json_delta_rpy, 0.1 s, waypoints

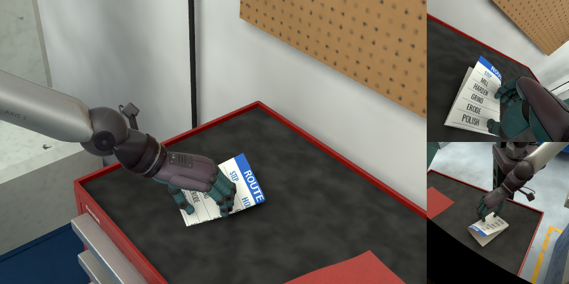R 420 -276 20, 4 -23 -97, 20 -95 23, 43, tips 15 19 123, 21 77 126, 4 77 125, -12 77 122, -27 80 110. Camera -317 -375 720, 79 9 -60, 12 -99 1

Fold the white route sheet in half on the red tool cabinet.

{"arm": {"position": {"x": 2.0, "y": -4.2, "z": -8.3}, "rotation": {"roll": 0.7, "pitch": 0.2, "yaw": 2.0}, "grip": 0.54, "thumb": {"thumb_x": 0.8, "thumb_y": -7.5, "thumb_z": 1.5}, "index": {"index_x": 0.0, "index_y": 1.6, "index_z": -0.1}, "middle": {"middle_x": 0.0, "middle_y": 1.6, "middle_z": 0.0}, "ring": {"ring_x": 0.0, "ring_y": 2.0, "ring_z": 0.0}, "little": {"little_x": -0.1, "little_y": 1.9, "little_z": -0.5}}}
